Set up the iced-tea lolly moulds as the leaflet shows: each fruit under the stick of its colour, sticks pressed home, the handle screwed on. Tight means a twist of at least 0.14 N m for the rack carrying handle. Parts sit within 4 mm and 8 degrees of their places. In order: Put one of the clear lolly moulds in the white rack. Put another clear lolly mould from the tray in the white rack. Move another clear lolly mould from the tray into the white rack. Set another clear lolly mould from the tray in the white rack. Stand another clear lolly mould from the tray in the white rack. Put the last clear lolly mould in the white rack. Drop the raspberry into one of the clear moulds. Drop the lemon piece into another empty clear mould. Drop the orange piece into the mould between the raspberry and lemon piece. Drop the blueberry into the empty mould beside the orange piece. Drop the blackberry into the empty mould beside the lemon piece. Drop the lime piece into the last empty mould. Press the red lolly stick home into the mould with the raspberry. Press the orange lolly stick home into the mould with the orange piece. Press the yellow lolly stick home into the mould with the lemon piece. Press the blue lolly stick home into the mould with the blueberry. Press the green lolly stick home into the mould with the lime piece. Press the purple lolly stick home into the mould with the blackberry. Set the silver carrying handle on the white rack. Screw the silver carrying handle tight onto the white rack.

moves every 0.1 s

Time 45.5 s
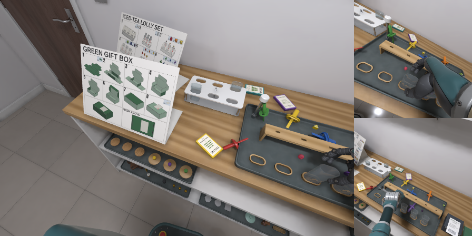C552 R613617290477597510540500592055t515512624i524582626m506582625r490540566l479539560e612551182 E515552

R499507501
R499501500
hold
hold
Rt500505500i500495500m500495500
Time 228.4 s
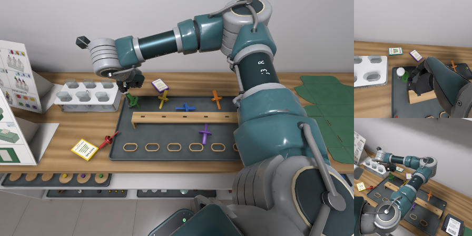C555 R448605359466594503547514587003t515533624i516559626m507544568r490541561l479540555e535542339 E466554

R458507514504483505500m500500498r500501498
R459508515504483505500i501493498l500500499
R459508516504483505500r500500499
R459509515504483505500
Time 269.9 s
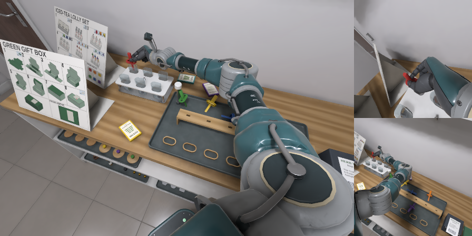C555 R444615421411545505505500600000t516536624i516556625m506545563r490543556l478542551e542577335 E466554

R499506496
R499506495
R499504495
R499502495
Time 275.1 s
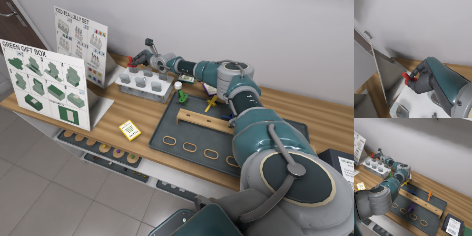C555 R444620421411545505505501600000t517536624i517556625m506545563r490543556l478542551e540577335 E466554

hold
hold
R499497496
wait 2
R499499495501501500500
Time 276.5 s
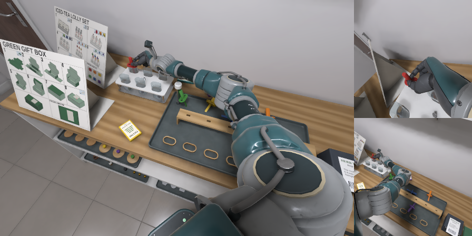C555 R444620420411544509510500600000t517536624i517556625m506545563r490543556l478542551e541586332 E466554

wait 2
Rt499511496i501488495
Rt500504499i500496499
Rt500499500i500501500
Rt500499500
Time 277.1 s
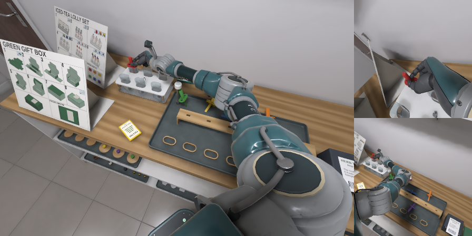C555 R444621420411544509510500599001t517535624i517558626m506545563r490543556l478542551e541586332 E466554

Rt499498500i500501500
Rt500498500i500502500
Rt499494500i499507500m500500502r500499501l500499501
R499499497t499489500i499512500m500501504r500499502
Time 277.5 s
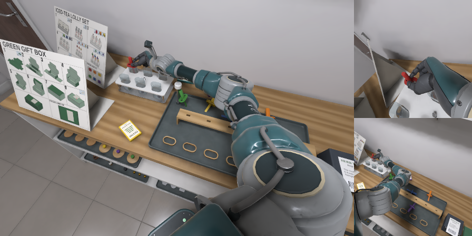C555 R444621420411545509510500599008t516531624i517562626m506545564r490542556l478541551e541586332 E466554

Rm500499505r500498506l500498506
Ri499506500m500498507r500499504
Rm500498507l501498506
Rt499499501i499501500r500498503l501499508
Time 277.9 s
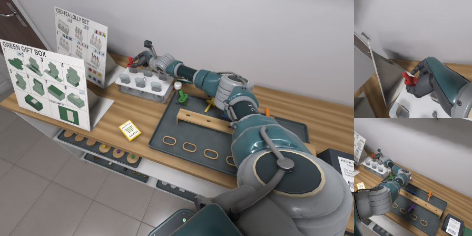C555 R444620420411545509510500599019t516523624i516571626m506543572r490541561l479539557e540586332 E466554

Rr500498503l500500507
Rm500500501r500499503l500501506
Rl499501504
Rr500501501
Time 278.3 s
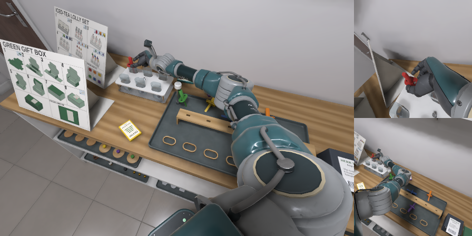C555 R444620421411545509510500599020t515522625i515571626m506543574r490540565l479539562e540586332 E466554

Rr500501501
Rl500499500
R502496496t500501500i500499500l500499499
R507488495l500499498
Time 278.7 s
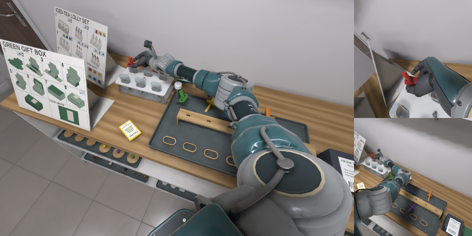C555 R444620420411545509510500599020t515522625i515571626m506543574r490540566l479539563e541586332 E466554

R514477493500500500500l500500499
R522464490498502497500l501500498e530485500
R527458487496504495500
R528459484494506493500l500500498
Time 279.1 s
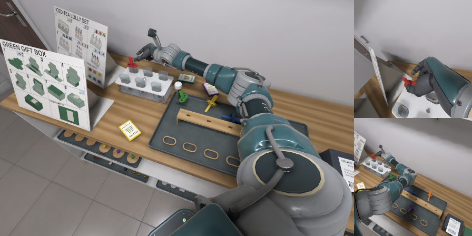C555 R453608417413548511513502599019t515523625i515571626m506543574r490540566l479538561e552582331 E466554

R526469483492508493500
R525480486489510495500
R524491489486512497500l500501499
R524496490484513498500
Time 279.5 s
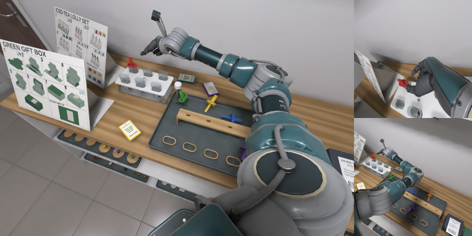C555 R464600413419556515528516595019t515523625i515571626m506543574r490540566l479539560e562576330 E466554

R523498490484512498500
R524498490485512497500
R524499489485512497500
R524499489485513498500
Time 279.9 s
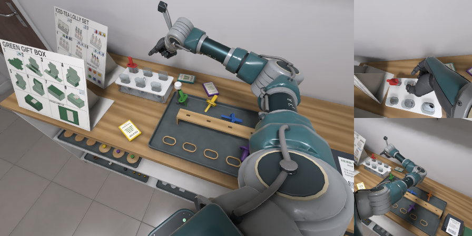C555 R474599409423562516545534582019t515523625i515571626m506543574r490541566l479539559e566572329 E466554

R524499489485513498500
R525498489485513497500
R525498489485512498500
R524499488486513498500
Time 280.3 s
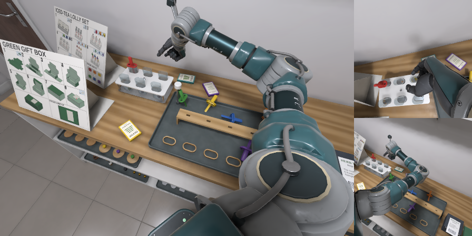C555 R487599404428568516562550561019t515523625i515571626m506543574r490541566l479539559e569569328 E466554

R524501488488514499500
R522502487490516500500
R522503486491517502500
R521503486492518502500
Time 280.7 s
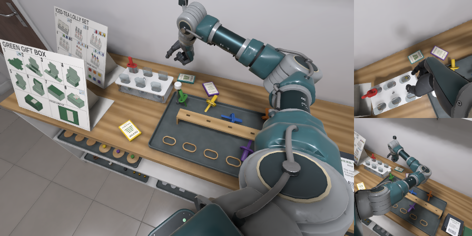C555 R495600400432570522571557540019t515523625i515571626m506543574r490541566l479539559e572567326 E466554

R521503486492518502500
R520503486492518502500
R521503485492517502500
R522503485492517502500
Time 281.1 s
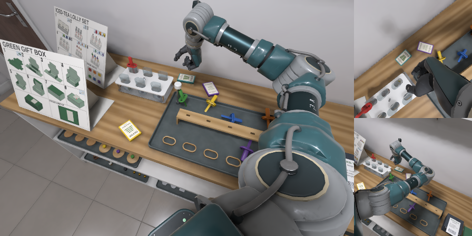C555 R504602395436571531576563513019t515523625i515571626m506543574r490541566l479539559e577566324 E466554

R522502485492518502500
R521502485492518502500
R520502485492518501500
R519502486492518502500
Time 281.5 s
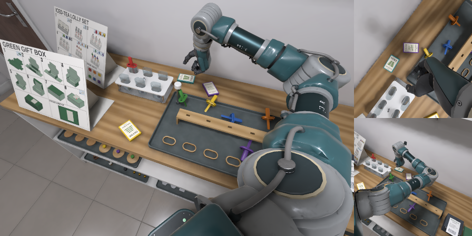C555 R513603390444573539575565486019t515523625i515571626m506543574r490541566l479539559e582564321 E466554

R519502486492518502500
R520502487492517502500
R521502487492517502500
R521502487492518502500
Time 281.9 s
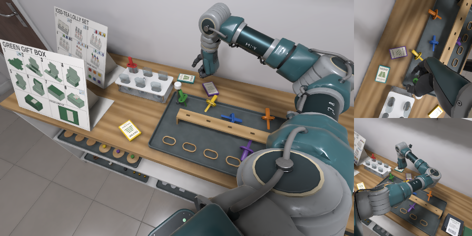C555 R522605385452576544565564460019t515523625i515571626m506543574r490541566l479539559e586562318 E466554

R521501486492518502500
R521502486493518502500
R521503486493518501500
R520503486494518501500
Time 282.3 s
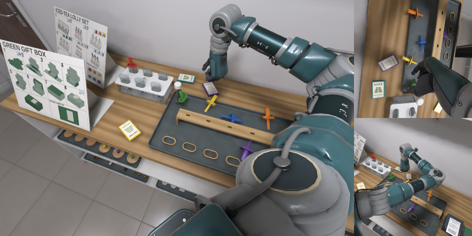C555 R531606380462580547550561438019t515523625i515571626m506543574r490541566l479539559e590559314 E466554

R518503487495519501500
R518503487496519500500
R518502488496519500500
R518502488495519500500
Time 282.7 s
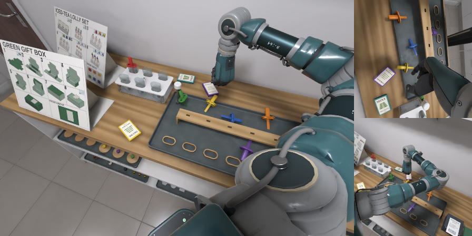C555 R540608375475582551530556423019t515523625i515571626m506543574r490541566l479539559e595555309 E466554

R518501489495519501500
R519501490496519501500
R519501490496519500500
R519501489496519500500
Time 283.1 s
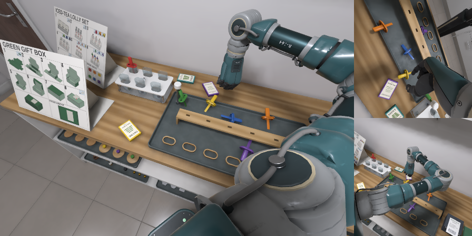C555 R548609371488586550507551414019t515523625i515571626m506543574r490541566l479539559e598551305 E466554

R519501488496519500500
R518503489496519501500
R517504490495519501500
R517502491495519501500
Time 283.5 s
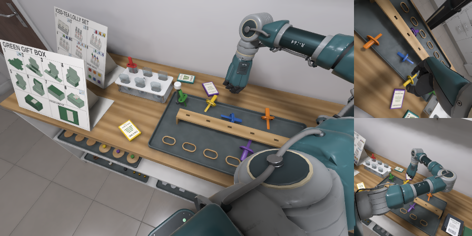C555 R556610367501589546482546413019t515523625i515571626m506543574r490541566l479539559e601547301 E466554

R517501490496519500500
R518501488496519500500
R519502488496519501500
R519502491495519501500e505495491
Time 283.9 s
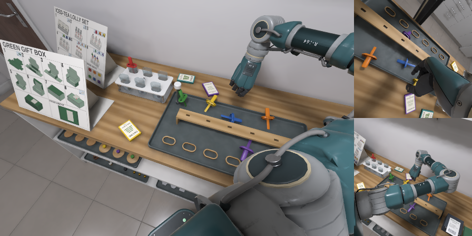C555 R564611363512591539458540418019t515523625i515571626m506543574r490541566l479539559e603542296 E466554

R518502494495519502500
R516503496494518503500
R518504496494518503500
R518503497494518504500
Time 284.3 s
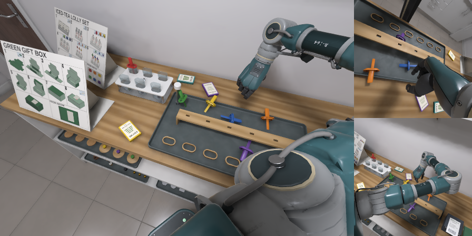C555 R572614361518595527436532430019t515523625i515571626m506543574r490541566l479539559e604542294 E466554

R518503497494518504500
R518503497494518504500
R518504498494519503500
R518504499493518503500
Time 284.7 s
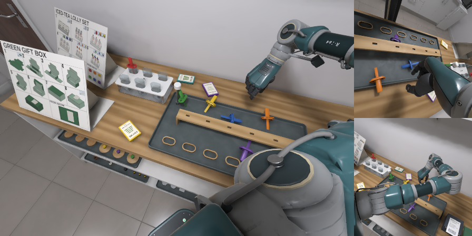C555 R580615360518598513418522447019t515523625i515571626m506543574r490541566l479539559e604541293 E466554

R517504499493518504500
R517504499494518504500
R518504498494518503500
R518504497494518503500
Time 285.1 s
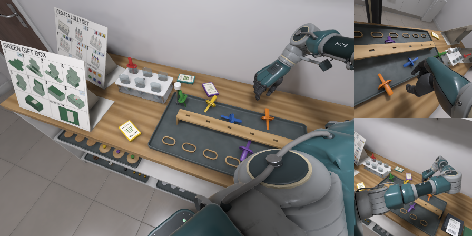C555 R588617359513599497405512472019t515523625i515571626m506543574r490541566l479539559e604541294 E466554

R518505497494518504500
R518505497494518504500
R519508497494518503500
R520516498494518504500
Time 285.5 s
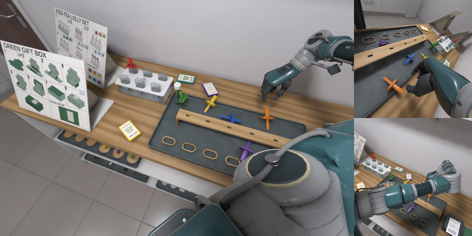C555 R595620358506599487400506494019t515523625i515571626m506543574r490541566l479539559e604542294 E466554

R519522499495517505500
R515522501496513504500
R509517502497508502500
R503508501499504501500
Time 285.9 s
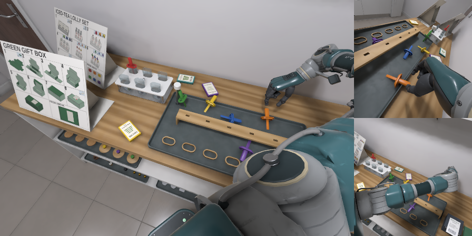C555 R601629358497598480401500514019t515523625i515571626m506543574r490541566l479539559e601548299 E466554

R500502499
hold
hold
hold
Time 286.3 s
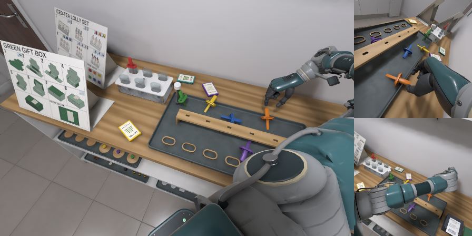C555 R602629358497598481401500514019t515523625i515571626m506543574r490541566l479539559e601548299 E466554

R499501498
R498503498
R498505497
R499506497
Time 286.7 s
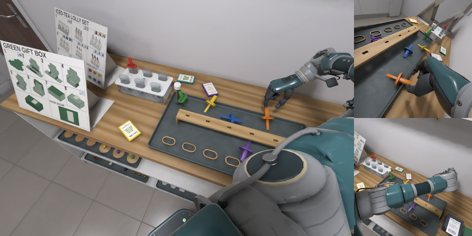C555 R601631358497598480401500514019t515523625i515571626m506543574r490541566l479539559e601548300 E466554

R499507497
R499508498
R499506498
R499504498
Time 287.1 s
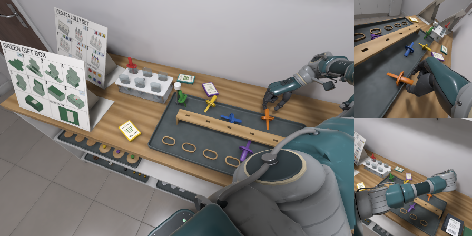C555 R601634358497598480401500514019t515523625i515571626m506543574r490541566l479539559e601550300 E466554

hold
R499500498
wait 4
R498498498
hold
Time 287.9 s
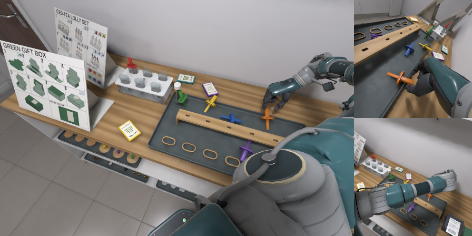C555 R601634357497598481401500514019t515523625i515571626m506543574r490541566l479539559e601550300 E466554

hold
hold
R499501498
R498503498
R497506497
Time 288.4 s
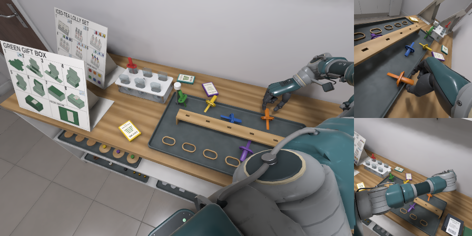C555 R601635357497598481401500514019t515523625i515571626m506543574r490541566l479539559e601550300 E466554

R497507497
R498508496
R499508496
R498507496
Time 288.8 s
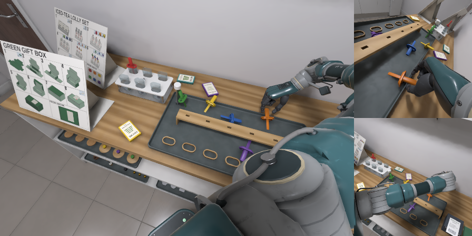C555 R601639356497598480401500514019t515523625i515571626m506543574r490541566l479539559e600551301 E466554

R498507497
R498505497
R499503497
R499501498
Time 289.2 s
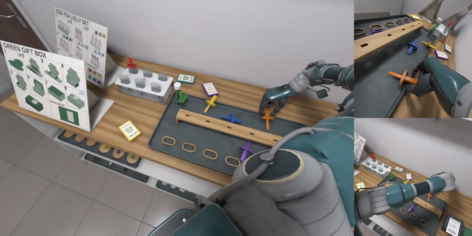C555 R600641356497598481401500514019t515523625i515571626m506543574r490541566l479539559e600551302 E466554

hold
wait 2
R500501499t500500499
R501501499
hold
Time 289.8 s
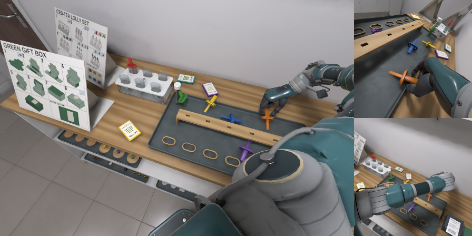C555 R601641356497598481401500514018t515524624i515571626m506543574r490541566l479539559e600552302 E466554

hold
hold
Rt500502501i500494500
hold
Rt500503501i500494500
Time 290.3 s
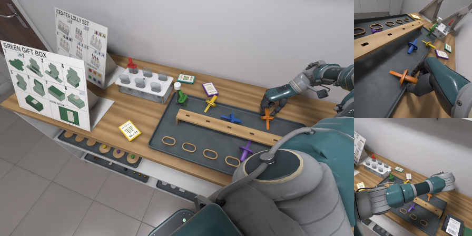C555 R601641356497598481401500514015t515525625i515567626m506543574r490541566l479539559e600552302 E466554

R499501499t500505500i500493500
Rt500506500i500493500
Rt500506499i501491499
Rt500507500i501490499
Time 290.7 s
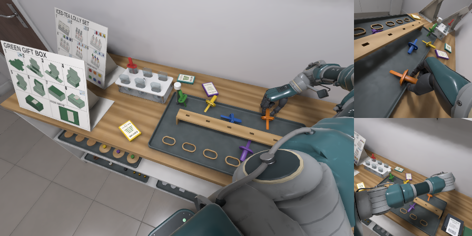C554 R601641356497598480401500514009t515528625i516561626m506543574r490541566l479539559e600552302 E466554

Rt500507499i501491499
hold
R498500499t501506498i501492497
R498497499t501513496i502486495m500500498r500500498l500500498
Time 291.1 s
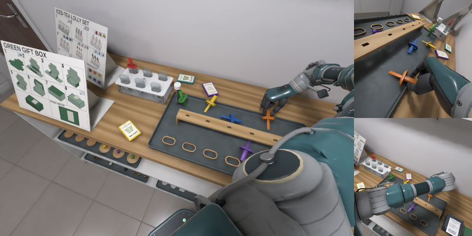C555 R601641356497598480401500514006t515529625i517558626m506543574r490541566l479539559e600552302 E466554

R498493499t502519494i503481492m500500497r500500497
R498488498501500500500t502515496i502486495m500500497r500500497l501500497
R498486497t501509498i500490497m500500497r500500497
R498486498t502509498m500500497r500500497l501501498
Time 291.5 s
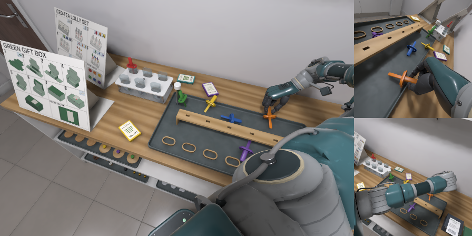C555 R600637355497598481401500514006t514530625i516558626m506543570r490540562l479539556e601549300 E466554

R499486499m500500497r500500497l500500498
R498486499m500500497r500500497l500500498
R497487498
R498489498m500500497r500501498l500501498e502502497
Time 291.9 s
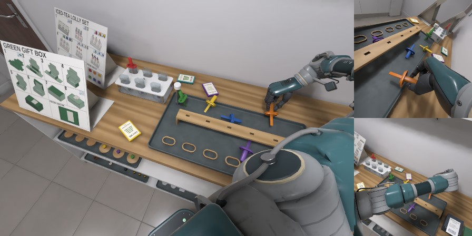C555 R600632355497598481401500514006t515530625i516558626m507544567r490540559l479540554e602546298 E466554

R498493499
R499497499
Rm500501498r500501499l500501499
hold
hold
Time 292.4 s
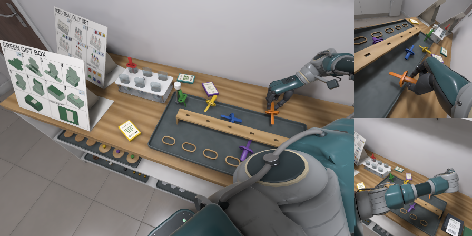C555 R600630355497598481401500514006t515530625i516558626m507545563r490542557l478541552e603545297 E466554

R491486499504501499500
R483473499508501499500
R480467498510501499500t502511497i502489496r500501499
R482471498509502499500i502490497
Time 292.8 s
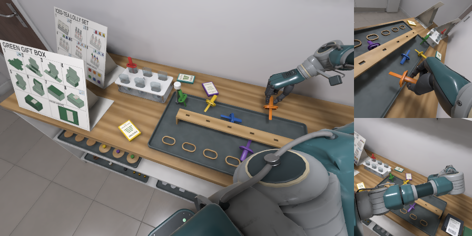C555 R594620356499600492401500515006t515530625i516557626m507545563r490542557l478541552e605538290 E466554

R488482500506501499500
hold
R499500500
Rt501509498
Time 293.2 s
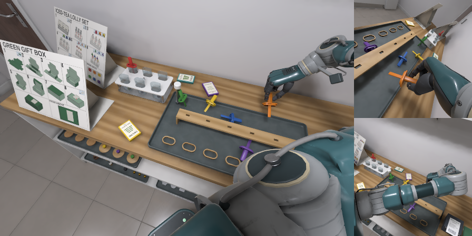C555 R592617356499600495401500516006t515530624i516558627m507545563r490543557l478541552e606534286 E466554

hold
hold
hold
Re497497506
